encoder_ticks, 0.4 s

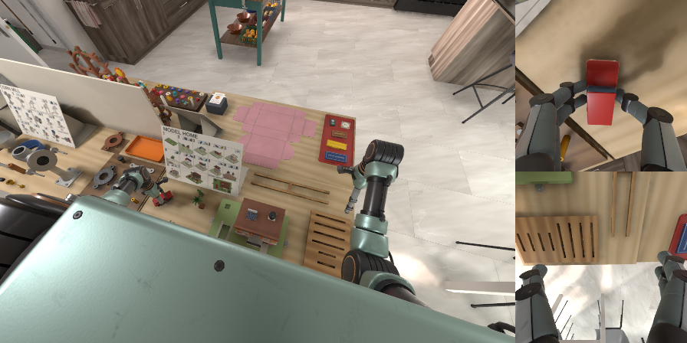R joints 18 -2 92 -2 -110 -2, 506 -222 243, -1 0 -100, 100 4 -1, 126, tips 0 -86 139, 12 84 140, -12 85 140. L joints 5 37 39 47 -56 19, 318 594 12, 0 0 -100, -60 -80 0, 38, tips 0 28 145, 12 -27 147, -12 -27 146. Torso joints 941. Base. Camera 118 22 888, 49 15 -86, 30 -96 0
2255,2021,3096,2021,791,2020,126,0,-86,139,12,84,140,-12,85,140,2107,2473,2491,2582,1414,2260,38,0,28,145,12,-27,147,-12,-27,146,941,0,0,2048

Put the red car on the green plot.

2253,2021,3098,2021,790,2020,126,0,-86,139,12,84,140,-12,84,140,2057,2501,2583,2599,1379,2307,20,0,6,138,12,-11,142,-12,-12,142,941,0,0,2048
